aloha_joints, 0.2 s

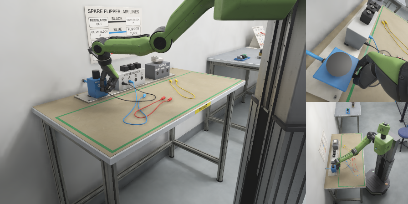R joints 37 16 51 -93 125, 582 -348 904, 34 25 -91, -61 -67 -42, 6, tips 13 35 124, 27 57 126, 4 55 126, -10 43 56. Torso joints 857. Base. Camera 278 670 1245, 5 -93 -37, -100 -5 -1
[0.645, 0.274, 0.896, -1.622, 2.179, 0.06, 0.013, 0.035, 0.124, 0.027, 0.057, 0.126, 0.004, 0.055, 0.126, -0.010, 0.043, 0.056, 0.857, 0.000, 0.000, 0.000]

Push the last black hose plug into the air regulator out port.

[0.636, 0.273, 0.911, -1.635, 2.178, 0.00, 0.017, 0.047, 0.120, 0.023, 0.051, 0.123, 0.005, 0.051, 0.122, -0.010, 0.042, 0.060, 0.857, 0.000, 0.000, 0.000]
